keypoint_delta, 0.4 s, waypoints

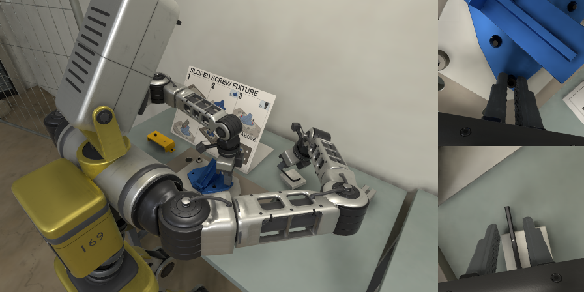R 227 659 709, -23 87 44, 89 0 46, 30. L 21 645 624, 0 100 0, 29 0 96, 10. Base. Camera 713, -1 63 78, 100 1 0

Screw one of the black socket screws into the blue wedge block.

R500500500 L500502500512499512489499489 B500500500
